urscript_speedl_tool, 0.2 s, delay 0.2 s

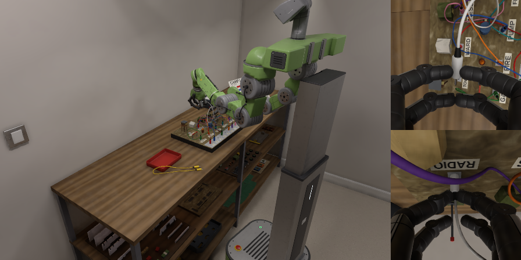R 129 840 1889, -52 76 38, -60 -1 -80, 1, tips 18 -9 146, 18 8 146, -18 14 146, -18 -13 146. L 10 701 1663, -2 94 34, 80 22 -56, 6, tips 18 11 131, 18 -11 130, -18 -7 128, -18 6 128. Base. Camera 921, 0 47 89, 100 0 0

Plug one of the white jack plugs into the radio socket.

speedl(in_tool([-0.012, -0.001, -0.017, 0.00, 0.00, 0.00]), a=5) # right
rq_move(166) # right
set_thumb([0.005, -0.074, -0.003]) # right
set_index([0.000, 0.081, -0.004]) # right
set_middle([0.000, 0.055, 0.000]) # right
set_ring([0.000, -0.056, 0.000]) # right
speedl(in_tool([0.000, 0.000, 0.000, 0.00, 0.00, 0.00]), a=5) # left
rq_move(255) # left
set_thumb([0.000, 0.000, 0.000]) # left
set_index([0.000, 0.000, 0.000]) # left
set_middle([0.000, 0.000, 0.000]) # left
set_ring([0.000, 0.000, 0.000]) # left
set_base([0.000, 0.000, 0.00])
